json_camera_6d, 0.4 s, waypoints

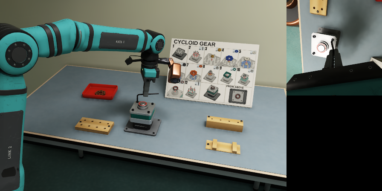R 10 -10 1258, -11 90 43, -13 -44 89, 4. Camera 749, -1 -87 -49
{"arm": {"position": [0.010, -0.010, 1.258], "rotation": [-0.986, -0.041, -0.162, -0.128, -0.437, 0.890], "gripper": 0.004}}

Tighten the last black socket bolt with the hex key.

{"arm": {"position": [0.010, -0.004, 1.253], "rotation": [-0.992, -0.128, 0.001, 0.057, -0.436, 0.898], "gripper": 0.000}}
